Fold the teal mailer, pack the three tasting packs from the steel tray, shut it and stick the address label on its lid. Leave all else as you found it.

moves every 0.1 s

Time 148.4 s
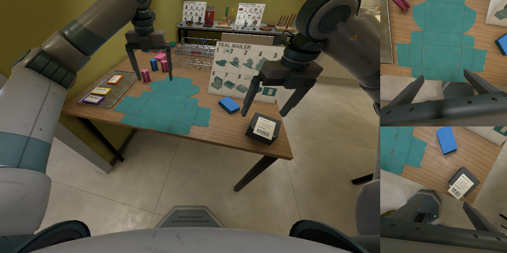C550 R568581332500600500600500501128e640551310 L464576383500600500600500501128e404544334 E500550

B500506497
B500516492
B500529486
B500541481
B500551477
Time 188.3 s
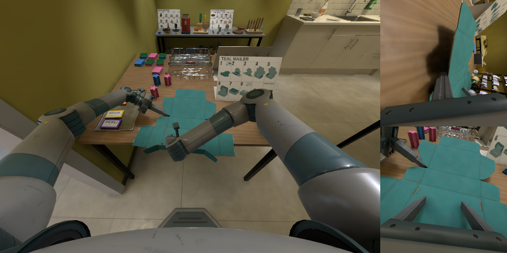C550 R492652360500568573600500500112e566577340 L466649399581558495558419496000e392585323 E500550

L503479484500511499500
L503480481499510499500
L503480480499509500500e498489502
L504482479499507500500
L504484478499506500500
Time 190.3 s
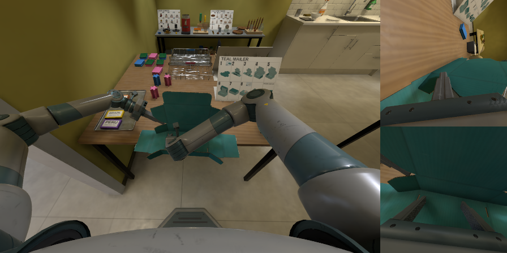C550 R492653361500568573600500500112e566578340 L467636371582557494557418494000e367576306 E500550

hold
hold
L502506498499503501500
L500506502499504501500
L499505507499505501500
L498501511500504501500
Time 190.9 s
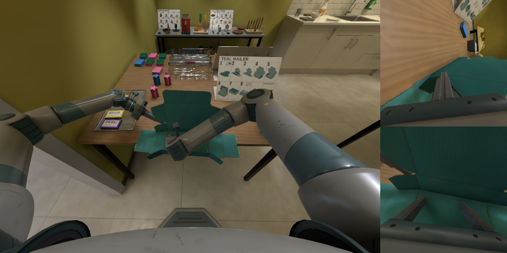C550 R492652360500568573600500500112e566577340 L466637373582557490557418493000e369577308 E500550

L499502514500503500500
L500505517
L502508519
L502511521
L502512521
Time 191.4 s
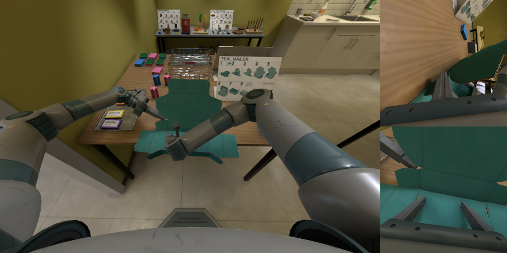C550 R492653361500568573600500500112e566577340 L466640382582556489556417492000e376580313 E500550

L502513520
L502513519500499501500
L502513518500498501500
L502513517
L503512515500498501500e517504510
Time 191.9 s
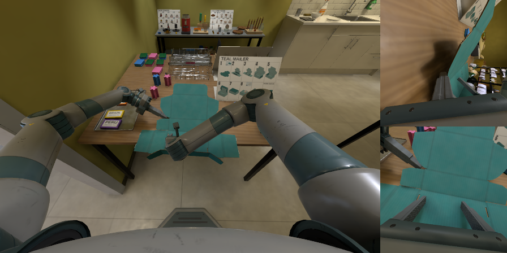C550 R492653360500568573600500500112e566577340 L466645390582557490556418493000e384583319 E500550

L503508510
hold
L501500501501499500500
hold
hold
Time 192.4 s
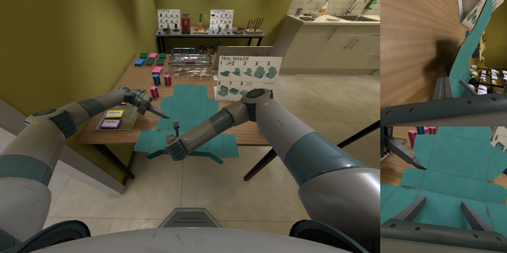C550 R492652360500568573600500500112e566577340 L467646392582557491557418493000e387583320 E500550

hold
hold
hold
L500500500
hold
L501500500
L501500500
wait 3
R502507497 L501499499
R502507495 L501499496 B502500500
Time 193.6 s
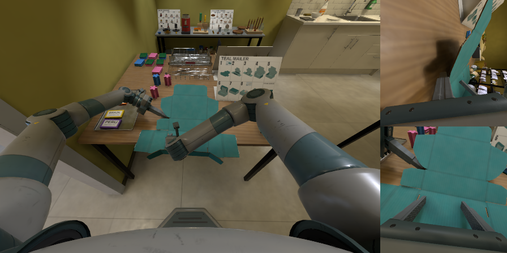C550 R492652360500568573600500500112e566577340 L467647392582557491557418493000e387584320 E500550

R502507492 L501499493 B505500500
R502507490 L501500491 B508500500
R502507487 L500500489 B511500500
R502507484 L501500486 B513500500
R501507482 L501499483 B514500500
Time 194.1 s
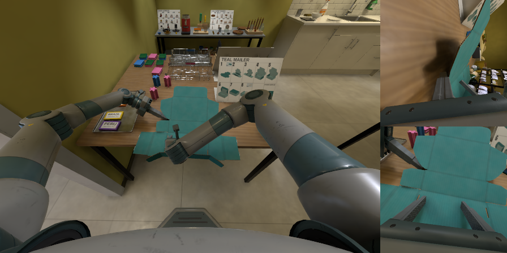C550 R492652356500568573600500500112e565578340 L467647388582557491557418493000e383584318 E500550

R502507481 L501499481 B514500500
R502507479 L501499480 B515500500
R502507479 L501499481 B515500500
R502507480 L501499482e490497492 B514500500
R501507482 L501499483 B513500500
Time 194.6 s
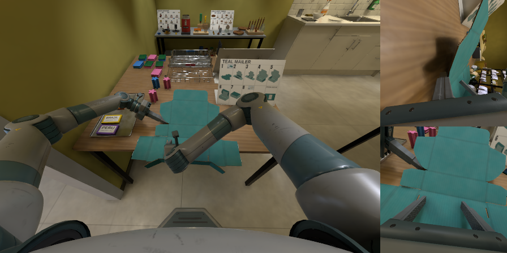C550 R492652348500568573600500500112e562581339 L467647380582557492557418493000e377583312 E500550

R502507483 L501499484 B512500500
R502507485 L501500487 B510500500
R502507488 L500500490 B507500500
R502507491 L500499493 B504500500
hold
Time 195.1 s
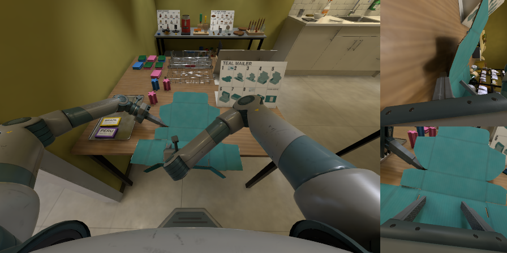C550 R492653343500568573600500500112e560583338 L467648375582557491557418493000e373583309 E500550

hold
L501499499
hold
hold
R501500500500500500500 L493500501500500499500
L485501503500500498500
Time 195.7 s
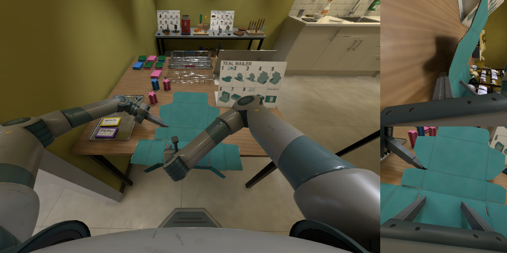C550 R492653343500568573600500500112e559583338 L466647375582557491556418493000e373583309 E500550

L478502504500500497500
L477501503500500497514
L477499502500498497507
L479498500500497497496
L479497499500498496500
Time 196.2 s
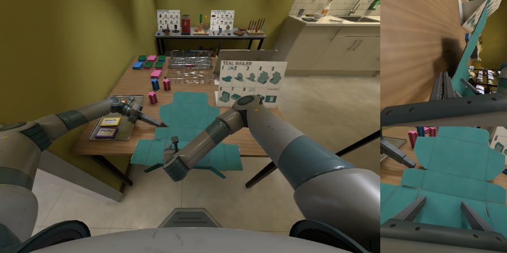C550 R492653343500568573600500500112e559583338 L456648376584553493553415494010e370585305 E500550

L481495498501499495512
R501500499 L485494496504503493500
L492493492507508491513
L497493490509512490500
L500493488510514490512
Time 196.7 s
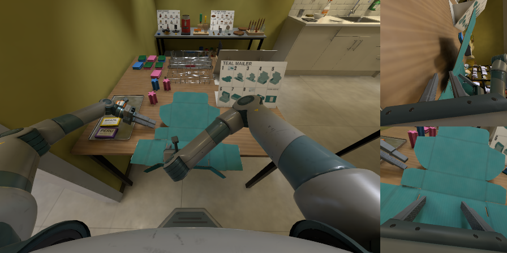C550 R492653343500568573600500500112e560583338 L450646374589544490542411485035e370589303 E500550

L500492487510515489500
L500492486510515489512
L500491486511515489500
L500492486511515489513e519516509
L500492486511515489500
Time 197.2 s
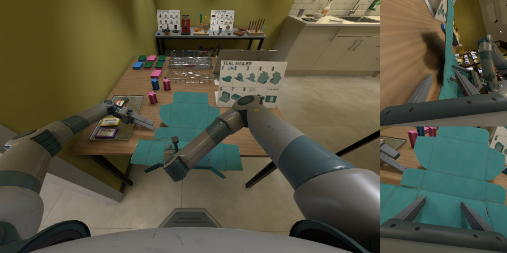C550 R492653343500568573600500500112e559583338 L450642369592532476521410463072e375594305 E500550

L500493486511515490512
L499492486511515490500
L499493487510515490500
L499494490507511493500
hold
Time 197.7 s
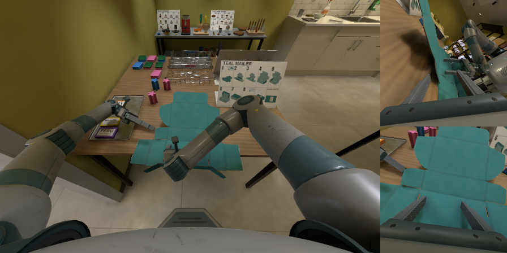C550 R492653343500568573600500500112e559583338 L449640364589523460498415447084e382598309 E500550

hold
hold
L501499499
L503499499
R501501499e499497501 L512499500
R501502499e496493502 L522499500
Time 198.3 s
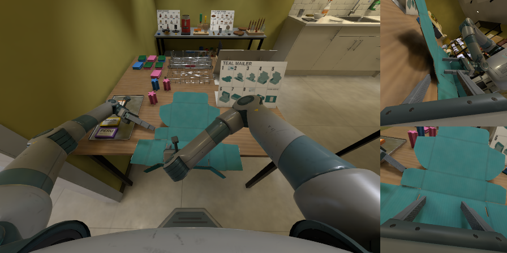C550 R492653343500568573600500500112e559583338 L450640363588523459497416446084e383598310 E500550

R500504499e494491502 L530499499
R500505500e494490502 L533499498
R501506499e494491502 L533499498
R501507499e495492502 L532499498
L530498497
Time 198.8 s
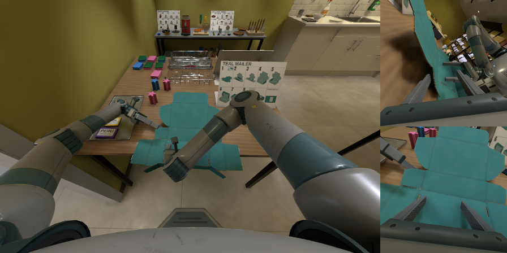C550 R492653343500567574600500500112e556579340 L463640363588523459497416446084e386600311 E500550

L529498497
R502507499 L528498497
L527498497
L524498497
L519498496501500500500
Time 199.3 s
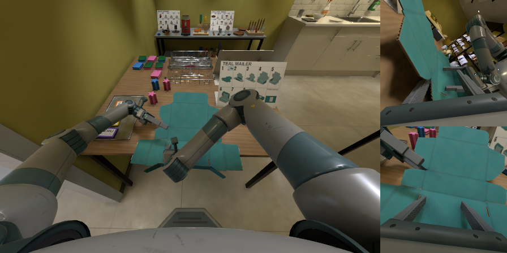C550 R491653343500567574600500500112e555578340 L475640362588523459497416446084e389602312 E500550

L512498494502500500500
L506497492504500499503
L501497491508499499500
L500497491511500499490
L500498491514500499500e483496490
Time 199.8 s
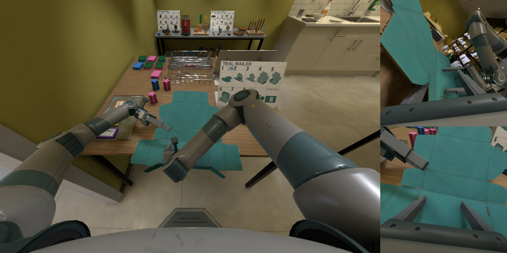C550 R491653343500567574600500500112e555578340 L478639359589525461496421439087e385603309 E500550

L500499492515500499478
L500500493516500499500
L500500494517500499468
L500500494518500499500
L500500494518500499490
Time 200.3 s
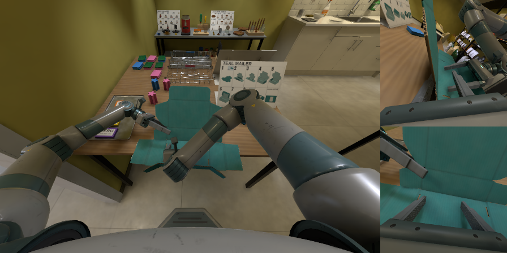C550 R491653343500567574600500500112e555578340 L478639356589533469495438422056e378601304 E500550

L500500494518500499500
L500501495518500499490
L500501495518500499500
L500501495517500499490
L500501495517500499500e489499488
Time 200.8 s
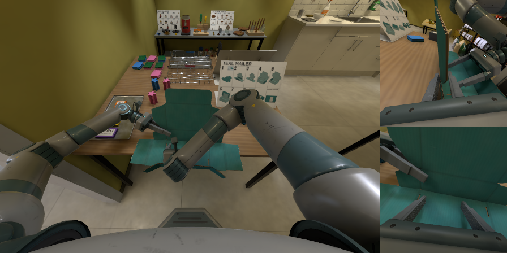C550 R491653343500567574600500500112e555578340 L477640355590539479495462408027e372602297 E500550

L500501496517500499491
L501500496517501499500
L501500497515501499493
L501500498512501499500
L501499498509500500496
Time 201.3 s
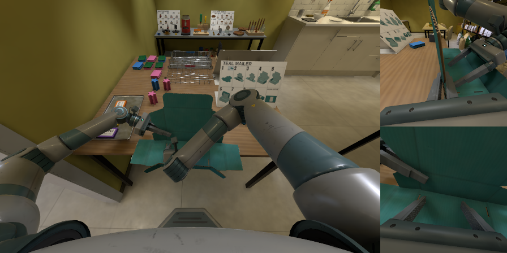C550 R492653343500567574600500500112e555578340 L477640354590542489494486401012e368602292 E500550

L501500499505500500500
L501500500502500500495
L501500502
hold
L501500501
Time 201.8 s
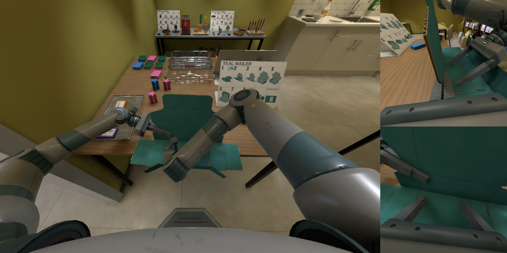C550 R491653343500567574600500500112e555578340 L477640354590542491495490401003e368603291 E500550

L501500501
hold
hold
hold
R502502498e499494501
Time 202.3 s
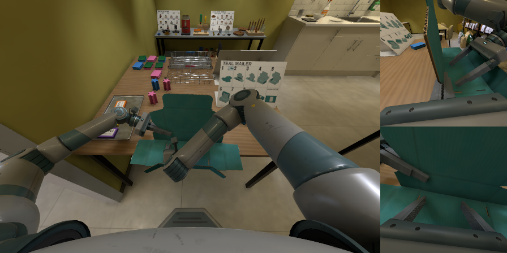C550 R492653343500567574600500500112e555578340 L477640355590542491494490401003e368603292 E500550

R502497498498500500496e497485503
R503491497496500501500e499473506
R505485495493500502492e504465507
R509480493489500503500
R511478491485500504491
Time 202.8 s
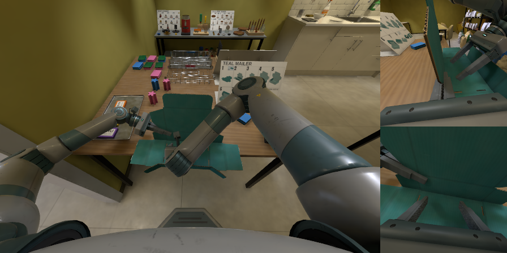C550 R494648341498574568600502500091e556567342 L478640354590542490494489401003e369603291 E500550

R513477491483500505500 L500500500
R513476490483499506489 L499500501
R514478493484497507500 L498500503
R516480497484496508489 L497500504501499500500
R518482501485495510500 L495500506
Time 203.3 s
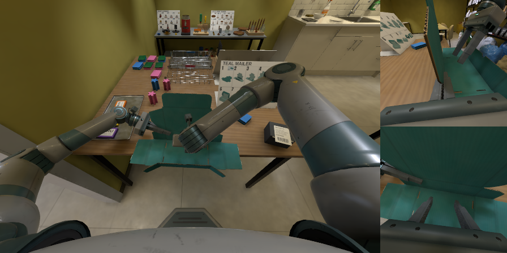C550 R500639338489588547599512501069e577556342 L477640356590542491495489401003e368603291 E500550

R519481504486494511489 L494500507501498500500
R519482505486493512500 L493499509
R520482506486493512489 L492499509501498500500
R523486507487493512500 L492499510
R526490507488494513491 L492498509501498500500
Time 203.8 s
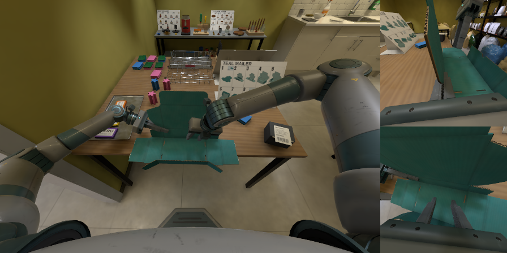C550 R508632341469592526595530507038e608549334 L473640360590542493498489401003e368602291 E500550

R532495508490495514500e565501463 L493498508
R537499509492497515490 L494499507
R540503510493498515500 L496499505501499500500
R540506511493498515490 L497500503
R542507511493498515500
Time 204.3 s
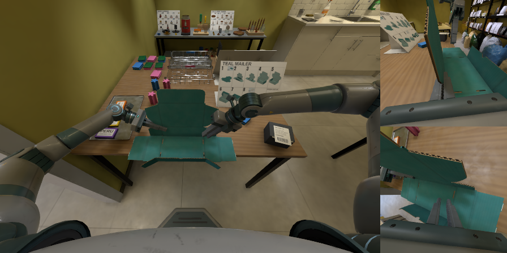C550 R524633346449585512586551506018e635552316 L470640362591542495499490401003e368602292 E500550

R543507512494498515492 L499500500
R542508513494498515500
R539510515495498514497
R533514519496497512500
R527519524497497510495
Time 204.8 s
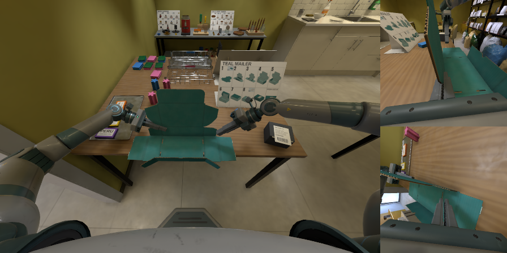C550 R541637353432573503573568504000e649561300 L470640363591542495499490401003e368602292 E500550

R520523528497497509500
R515524529498497507500
R506521527499497505500
R498516523e482515519
R488511516500499501500
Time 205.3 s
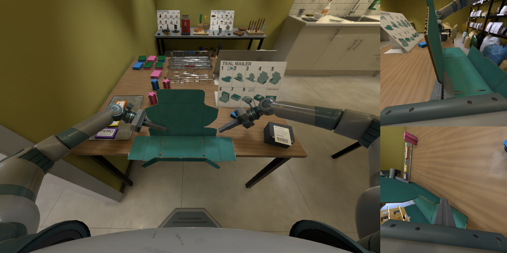C550 R545647365426567498567574504000e645572302 L470640363591542495499490401003e368602292 E500550

R481508510500499500500
R475505504
R474504500
R482502498
R491501498
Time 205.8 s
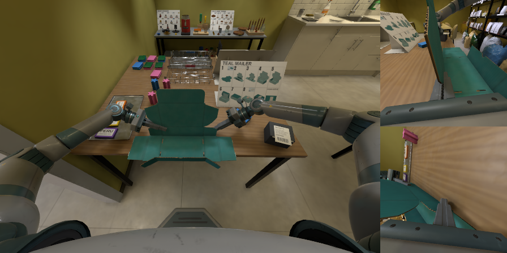C550 R536649367426567497567574505000e639574308 L470640363591542495500490401003e368602291 E500550

hold
hold
R500499499
hold
R499499499
L499499499
R499499499
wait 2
R500499495499500500500
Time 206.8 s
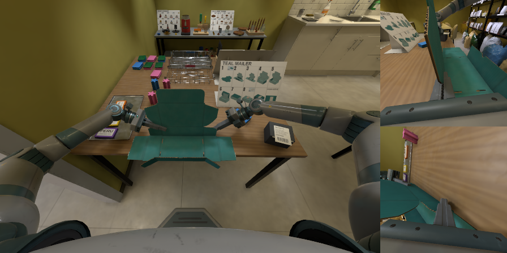C550 R535649367426567497567574505000e639574309 L470640363591542495500490401003e368602291 E500550

R500498491498501500500
R501497483498502500500
R501496478499503500500
R500496473500503500500e512491489
R497496472500504500500
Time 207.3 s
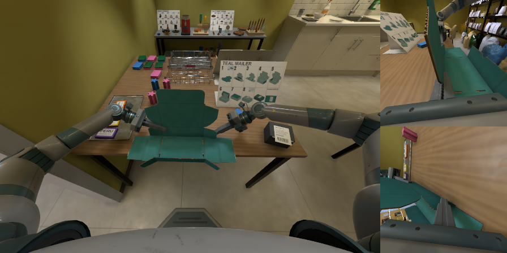C550 R535648359426567499567574501000e643572305 L470640362591542494498490401003e368602292 E500550

R492497472500504500500
R486497474500504500500
R480498477501504500500
R476498481502504499500
R473499484504504499500
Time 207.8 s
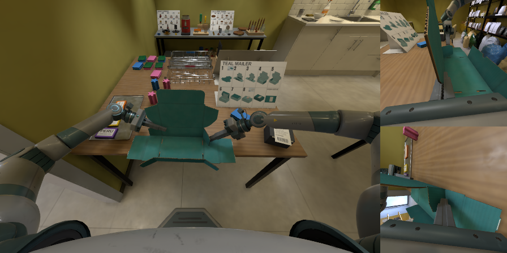C550 R528648349426567506567574497000e645568304 L470640362590542494498490401003e368602292 E500550

R472498488505504499500 L500499500
R473498493506504500500
R473498497506504500500
R474499502506505500500
R475499506506506500500
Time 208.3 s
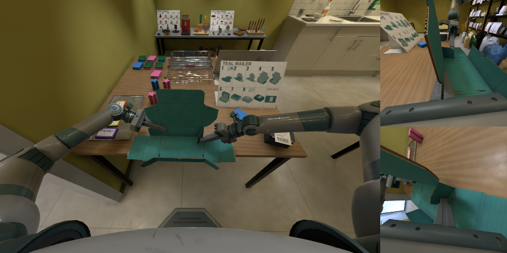C550 R517647348428567516568573499000e639566311 L470640362590542494499490401003e368602292 E500550

R478499511507506500500
R481500515507505500500
R485500515506505499500
R489500514505504499500
R493499511
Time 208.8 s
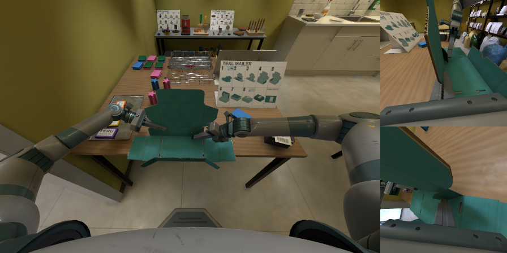C550 R509648354430566527569573501000e635578311 L470640363591542495499490401003e368602292 E500550

R496499508503502500500
R498498505
R499499502
hold
R501499499
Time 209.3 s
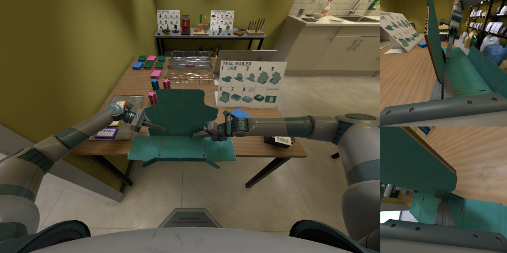C550 R509648356430566529569572501000e634580312 L470640363591542495499490401003e368602291 E500550

R503499496499500500500
R506499491498499501500
R511498485496497501500
R516498480494495501500
R521498480493493501500
